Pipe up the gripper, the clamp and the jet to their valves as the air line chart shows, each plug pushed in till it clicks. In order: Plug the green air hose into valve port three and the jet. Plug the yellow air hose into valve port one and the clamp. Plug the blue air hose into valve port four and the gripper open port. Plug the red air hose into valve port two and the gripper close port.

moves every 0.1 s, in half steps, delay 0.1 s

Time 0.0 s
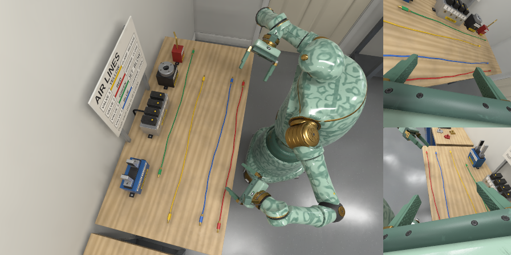C565 R557698404454551428412466532110e586711502 L535739305446547570556458571110e629746271

hold
R503494499 L500494500
R503484499e511478502 L503484499e498492499
R503470499e518460505 L503470499e499480497
R506456499501500503500e524448504 L506458499e500468493
R506450499e522446500 L503448499e497464491
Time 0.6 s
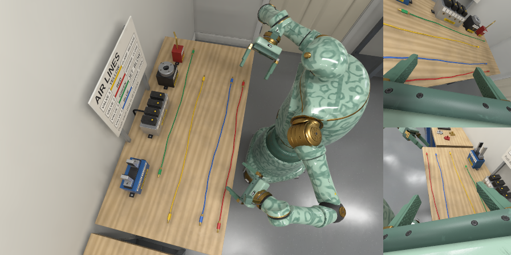C565 R558692403454551428412465532110e589704503 L535733305446547570556458571110e628742270

R502442501e522440500 L500442500502500501500e495458490
R499452502e519450500 L500452500e498462492
R500458500e516458498 L501458498e497466493
R500460500e516458498 L500458500e497466493
R500460500e516458498 L500460500e497464493
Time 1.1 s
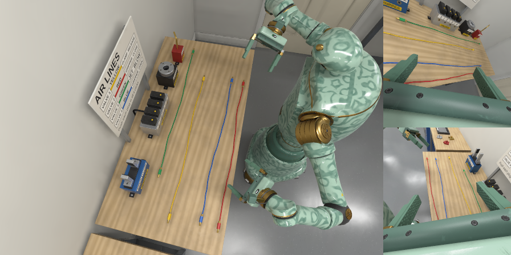C565 R558680403453551428412465532110e594690503 L535720305446546570556457571110e627732267

R502462501e513460499 L502462501e499464494
R502462501e513462499 L502462501e498466496
R499460502e514458500 L500460500e496462495
R499460502e514458500 L500460500e498462496
R499458502e513456499 L500458500498500499500e496460495
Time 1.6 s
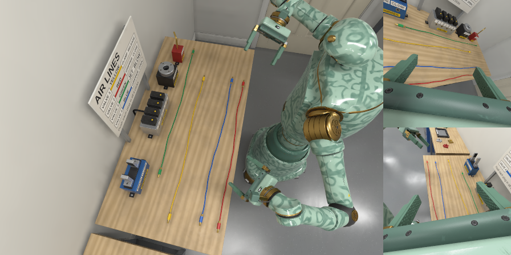C565 R558669403453551428412465532110e597680502 L535710305446546570556458571110e627723266

R499458502e513454499 L500456500e496460495
R499464502e514456500 L499462502e498462496
R500476500e512466500 L499474502e503470499
R498488499e506482502 Le502486501
R497498501499500497500
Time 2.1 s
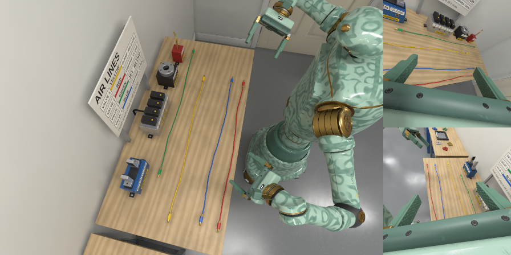C565 R557662403453551428412465532110e600670502 L535703305446547570556458571110e626714265

R499500502 L498500499
R500496500500500500500
R503498499
hold
B503503501
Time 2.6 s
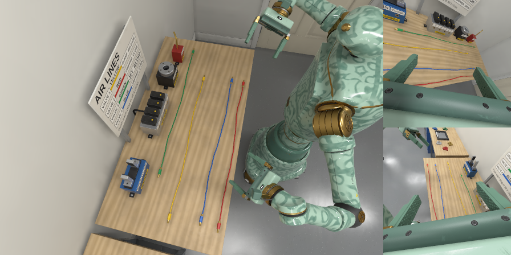C565 R557662404454551428412466532110e600671502 L535703305446547570556458571110e626715265

B508509504
B513516506
B518522509
B523528511
B527532513
